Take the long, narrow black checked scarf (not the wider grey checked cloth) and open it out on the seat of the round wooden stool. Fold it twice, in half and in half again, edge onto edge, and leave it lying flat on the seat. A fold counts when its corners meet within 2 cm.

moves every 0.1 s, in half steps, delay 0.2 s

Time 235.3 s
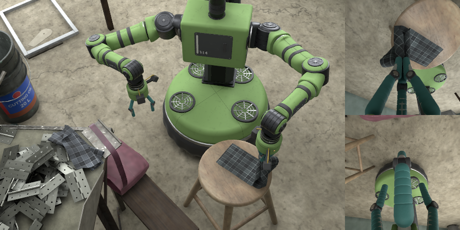C554 R450835500502600494402503522083e402797552 L564819427498600498404498471003e608767483

R617492431484500494492e557512392 L539530472495498503500
R617492431484500494500e560494397 L539530472495500503500
R617492431484500494493e562488405 L537530473495500505500
R617496431483500496500e572492407 L537532473493500506500
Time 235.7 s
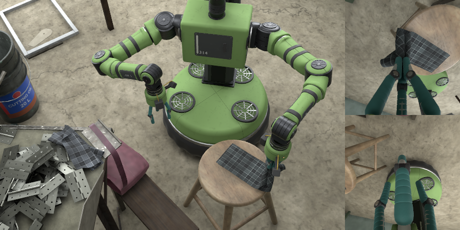C554 R470833488505599485403508522068e411799533 L570824422496600495405494471003e611770483

R617498431483500496493 L533534474493500506500
R617500431482500494500 L531536476493500506500
R617500431484500494493 L528536479495500505500
R617502431484500494500 L528538479495500505500
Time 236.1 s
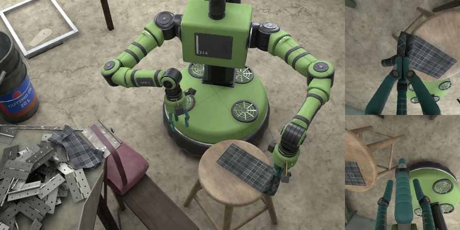C554 R490833477507597476403512521053e425798518 L576830418492599492405490471003e614774484

R617502431484500494493 L528538479493500506500
R615504431482500494500 L527538477493500506500
R615506431482500494496 L528536479
R613510430485500495500 L524536480495500503500
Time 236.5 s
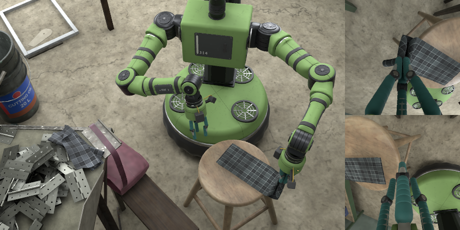C554 R510833465510594468403517520039e441799507 L581837414489599489405486472003e616778484

R610516427489500496500e601496468 L521538483497500503500e500512500
R605524424e607492473 L519538485497500503500
R603534422495498497496 L518536488
R597540423 L516536488
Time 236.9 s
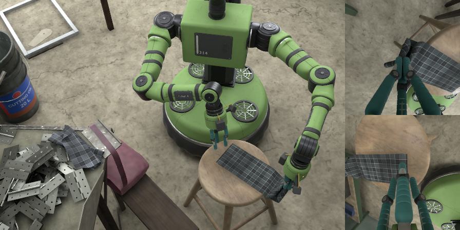C554 R529835453512592462404520519035e459799501 L585843411487598487406484472003e616781484

R590542427 L514534490
R574544439 L509532494
R554546452 L505528497
R533546467 L500526500
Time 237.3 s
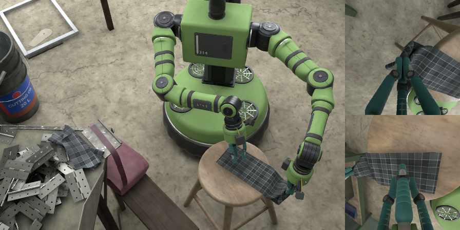C554 R545842441513591461404521518031e478799499 L587849409486598486406483472003e615784484

R518546479 L498522500
R508540490 L498518500
R503530493 L498514500
R501518498
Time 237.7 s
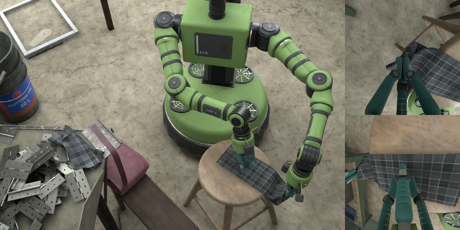C554 R550850436513591461404521518031e486801501 L587853409487598486406483472003e614786483

hold
hold
L500502500
hold
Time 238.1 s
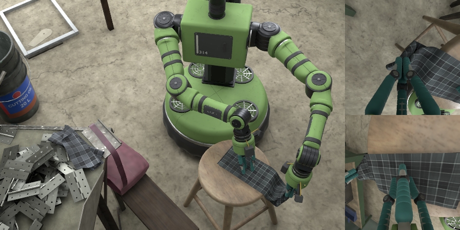C554 R550851436513591460404522517029e487802501 L587854409487598486406483472003e614786483

hold
L499506502
L497512503500500500510
L495518505500500500506
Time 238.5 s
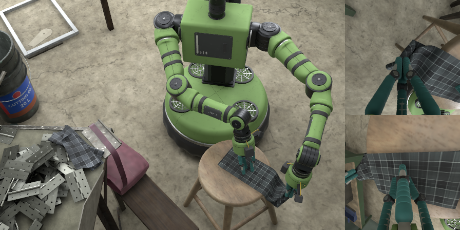C554 R550851436513591460404522517028e487802501 L587854409487598486406483472003e614786483

L495518505500500500521
hold
L500504500500500498523
L505490495
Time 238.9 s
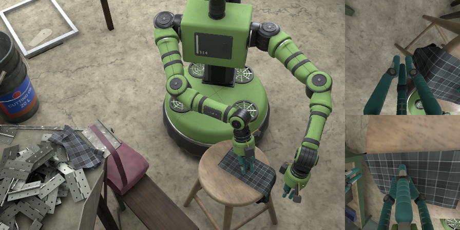C554 R550851436513591460404522517028e487802501 L586857410487598486406483472014e615787484

L507476488
L514458480
L517448475
L517448475
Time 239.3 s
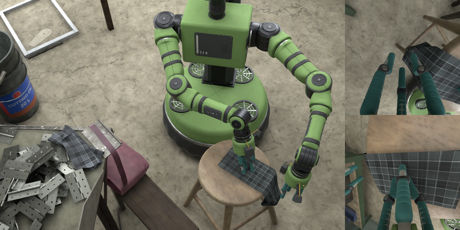C554 R550851436513591460404522517028e487802501 L587853409487598486405484472037e614786483

L514458480
L509474487
hold
hold
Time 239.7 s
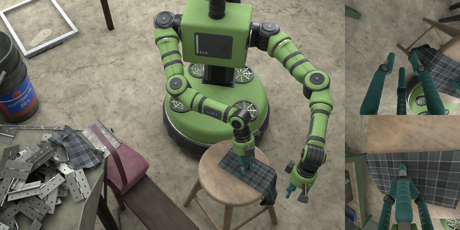C554 R550851436514591460404522517028e487802501 L590846405487598486405484472037e611784482

hold
hold
hold
hold
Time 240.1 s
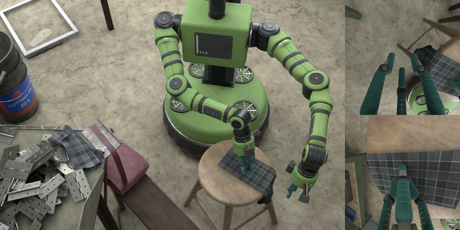C554 R550851436514591460404522517028e487802501 L590845405487598486405484472037e611784481

hold
hold
hold
hold
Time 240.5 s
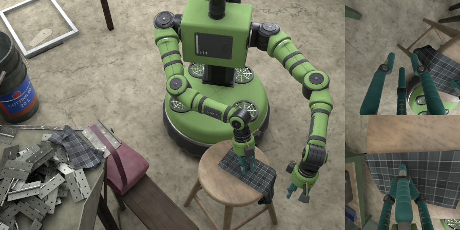C554 R550851436514591460404522517028e487802501 L590845405487598486405484472037e611784481

hold
hold
R490504502
R483504508
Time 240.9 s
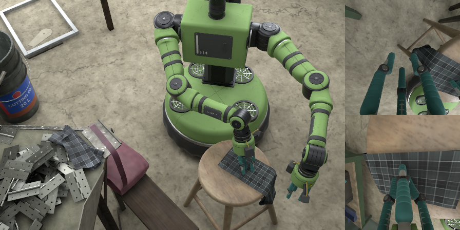C554 R550851436514591460404522517028e487802501 L590845405487598486405484472037e611784481

R473504517
R467502524
R458502531e439508496
R453502534e434504497
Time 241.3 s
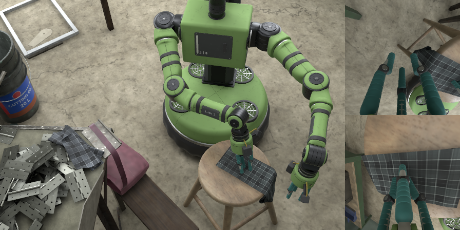C554 R547851439514591460404522517028e482804500 L590845405487598486405484472037e611784481

R451502536e433508502
R450502539e435508503
R452502538e438510507
R452502538
